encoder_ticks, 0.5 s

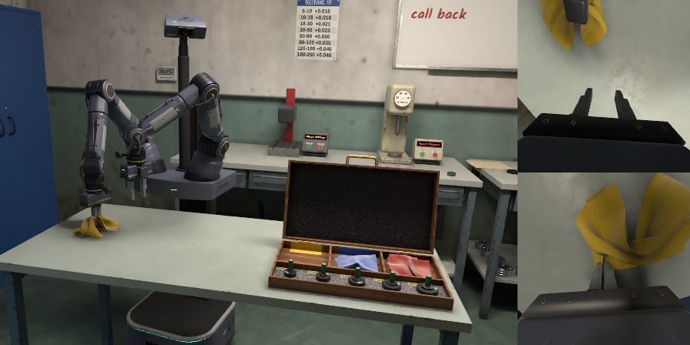R joints -19 55 -14 102 -16 28 -56, 462 -118 13, 0 1 -100, 99 -16 0, 2. L joints -6 41 16 96 -36 57 -63, 475 88 153, 0 0 -100, -96 27 0, 41. Torso joints 597. Base. Camera 1759 1027 636, -91 -33 -24, -35 94 3
1833,2675,1883,3203,1863,2371,1412,2,1978,2514,2235,3141,1641,2698,1330,41,597,0,0,2048

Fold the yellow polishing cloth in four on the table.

1828,2660,1884,3209,1862,2381,1413,1,1978,2513,2235,3142,1641,2697,1330,41,597,0,0,2048
